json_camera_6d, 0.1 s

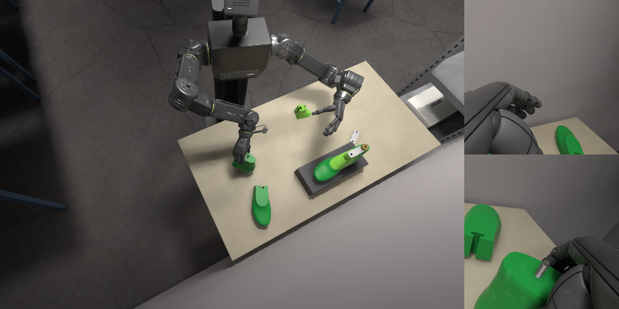R 63 17 1056, 14 57 81, -47 76 -45, 41, tips 13 10 104, 18 64 105, 3 64 105, -10 65 102, -23 59 92. L 352 -128 898, -80 48 37, -29 -84 46, 81, tips 13 10 103, 18 -89 104, 3 -89 105, -11 -90 102, -24 -88 86. Base. Camera 1099, 3 -37 -93
{"right": {"position": [0.063, 0.017, 1.056], "rotation": [0.872, 0.313, -0.377, -0.468, 0.759, -0.454], "gripper": 0.041, "thumb": [0.013, 0.010, 0.104], "index": [0.018, 0.064, 0.105], "middle": [0.003, 0.064, 0.105], "ring": [-0.010, 0.065, 0.102], "little": [-0.023, 0.059, 0.092]}, "left": {"position": [0.352, -0.128, 0.898], "rotation": [-0.528, -0.263, -0.807, -0.290, -0.838, 0.463], "gripper": 0.081, "thumb": [0.013, 0.010, 0.103], "index": [0.018, -0.089, 0.104], "middle": [0.003, -0.089, 0.105], "ring": [-0.011, -0.090, 0.102], "little": [-0.024, -0.088, 0.086]}, "base": [0.000, 0.000, 0.000]}

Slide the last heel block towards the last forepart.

{"right": {"position": [0.081, 0.016, 1.053], "rotation": [0.773, 0.462, -0.435, -0.628, 0.654, -0.422], "gripper": 0.027, "thumb": [0.013, 0.040, 0.097], "index": [0.017, 0.050, 0.102], "middle": [0.003, 0.053, 0.102], "ring": [-0.010, 0.060, 0.101], "little": [-0.023, 0.059, 0.092]}, "left": {"position": [0.352, -0.128, 0.898], "rotation": [-0.529, -0.264, -0.806, -0.290, -0.837, 0.464], "gripper": 0.081, "thumb": [0.013, 0.010, 0.103], "index": [0.018, -0.089, 0.104], "middle": [0.003, -0.089, 0.105], "ring": [-0.011, -0.090, 0.102], "little": [-0.024, -0.088, 0.086]}, "base": [0.000, 0.000, 0.000]}
